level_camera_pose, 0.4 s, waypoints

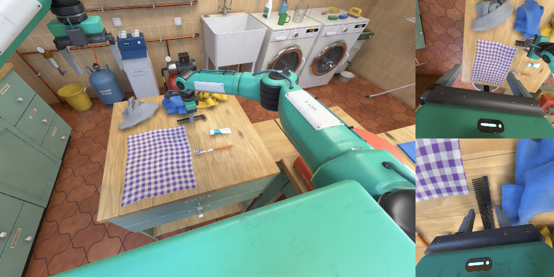R -90 583 605, 0 100 0, -31 0 95, 48. L -328 247 471, 0 100 0, 96 0 28, 110. Base. Camera 1428, 0 78 62, 100 0 0
R478646401500600500469500595048 L418562368500600500596500528110 B500500500

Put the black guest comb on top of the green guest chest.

R477650401500600500469500595048
